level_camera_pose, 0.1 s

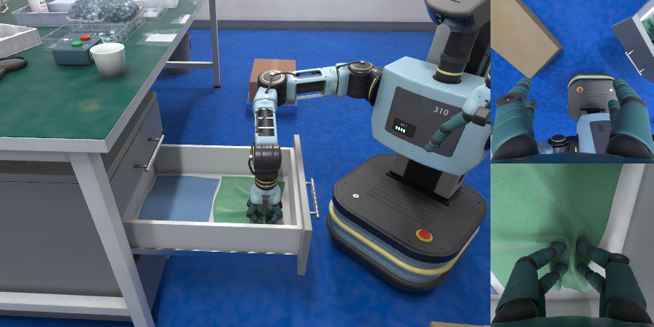R 53 732 702, 0 100 0, 100 0 -5, 14, tips 18 -16 130, 19 14 130, -19 14 130, -19 -14 130. L 403 360 494, 0 100 0, -67 0 74, 112, tips 19 66 131, 19 -66 131, -19 -66 131, -19 66 131. Camera 1059, 0 60 80, 100 0 0
R513683426500600500600500495014t500500500i500500500m500500500r500500500 L601590373500600500433500574112t500500500i500500500m500500500r500500500

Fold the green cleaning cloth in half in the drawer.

R513678426500600500600500495015
